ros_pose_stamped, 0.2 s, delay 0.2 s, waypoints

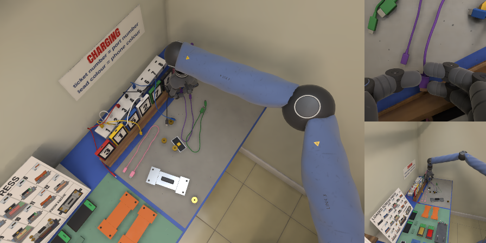R 321 -1127 871, 0 0 -100, 99 17 0, 5, tips 0 -17 159, 15 7 161, -15 14 161. Base. Camera 427 -610 1880, -8 -35 -94, -98 19 1
pose: {position: {x: 0.3207, y: -1.1267, z: 0.8713}, orientation: {x: -0.643, y: -0.765, z: 0.000, w: 0.000}}
gripper: {position: 0.0049}
thumb: {thumb_x: 0.0000, thumb_y: -0.0172, thumb_z: 0.1587}
index: {index_x: 0.0152, index_y: 0.0067, index_z: 0.1606}
middle: {middle_x: -0.0152, middle_y: 0.0138, middle_z: 0.1608}
base: {forward: 0.0000, left: 0.0000, turn_left: 0.000}

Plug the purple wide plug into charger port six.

pose: {position: {x: 0.3183, y: -1.1256, z: 0.8765}, orientation: {x: -0.644, y: -0.765, z: -0.003, w: 0.001}}
gripper: {position: 0.0000}
thumb: {thumb_x: 0.0000, thumb_y: -0.0146, thumb_z: 0.1566}
index: {index_x: 0.0152, index_y: 0.0038, index_z: 0.1588}
middle: {middle_x: -0.0152, middle_y: 0.0109, middle_z: 0.1588}
base: {forward: 0.0000, left: 0.0000, turn_left: -0.001}
